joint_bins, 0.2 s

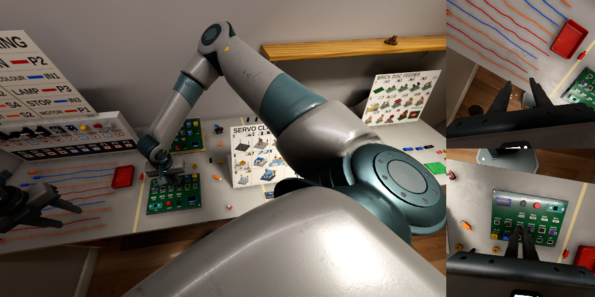R joints 97 9 -125 115 80 -57 131, 452 -8 69, 0 0 -100, 42 91 0, 10. L joints 99 61 -119 118 -97 69 73, 504 355 127, 0 0 -100, 27 -96 0, 50. Torso joints 775. Base. Head -33 54. Camera 117 -38 690, 49 -32 -81, -55 -84 0

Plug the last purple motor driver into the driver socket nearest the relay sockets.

124 127 126 126 123 129 130 1 128 128 128 128 128 128 128 99 128 128 128 128 128 128
